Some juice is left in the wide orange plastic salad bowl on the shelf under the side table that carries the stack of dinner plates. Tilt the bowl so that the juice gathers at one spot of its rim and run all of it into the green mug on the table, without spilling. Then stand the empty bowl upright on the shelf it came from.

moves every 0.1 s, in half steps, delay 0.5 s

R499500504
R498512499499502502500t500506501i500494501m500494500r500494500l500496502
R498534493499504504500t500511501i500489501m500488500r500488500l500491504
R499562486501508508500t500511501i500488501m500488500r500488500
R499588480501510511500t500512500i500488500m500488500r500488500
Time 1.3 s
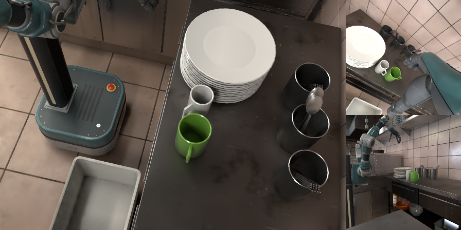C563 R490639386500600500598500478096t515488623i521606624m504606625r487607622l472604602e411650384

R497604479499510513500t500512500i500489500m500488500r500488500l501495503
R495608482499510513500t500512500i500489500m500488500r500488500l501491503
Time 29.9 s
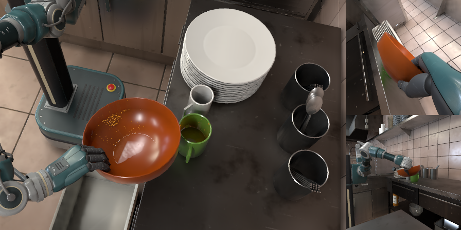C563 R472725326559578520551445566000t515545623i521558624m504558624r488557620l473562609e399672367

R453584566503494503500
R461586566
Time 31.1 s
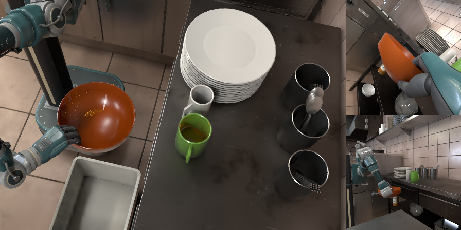C563 R443778367544582538552443563000t515545623i520558624m504558624r487556620l473560608e394680364

R532594554501506498500
R542594552501508498500i500487495r501496499l499500500
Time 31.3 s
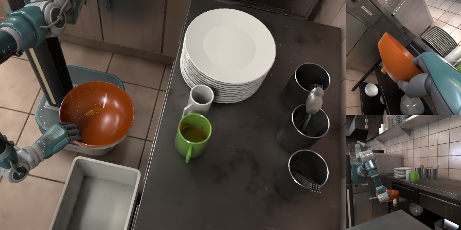C563 R443788374544581537553443562000t515545623i520558624m504558624r487556620l473560608e395686361

R550590549501510498500
R557586547500514500500
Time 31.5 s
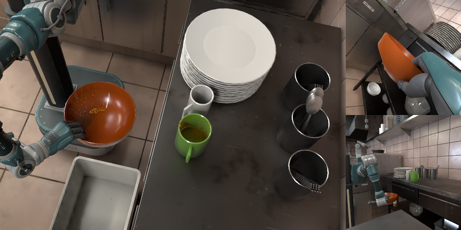C563 R444799380545582537554443562000t515545623i520558624m504558624r487556620l473560608e396693357

R561582545498516499500
R567580548500520497500
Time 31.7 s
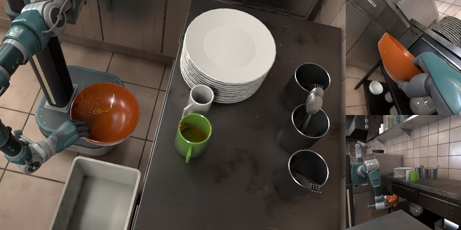C563 R447809386545582536555443561000t515545623i520558624m504558624r487556620l473560608e400702354

R571574549500524497500
R577566551501530498500
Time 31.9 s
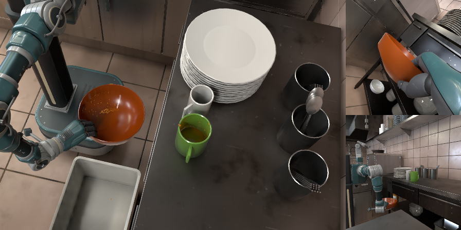C563 R452819391546581535557442559000t515545623i520558624m504558624r488556620l472560608e404712351

R580558554501534498500
R587548555500538497500
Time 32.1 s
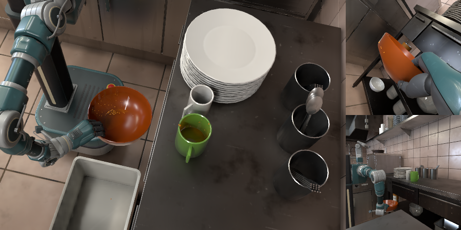C563 R458829396548582532560443555000t515545623i520558624m504557624r488556621l472560608e410722350

R594540553498538499500
R600530547500536497500e541574538
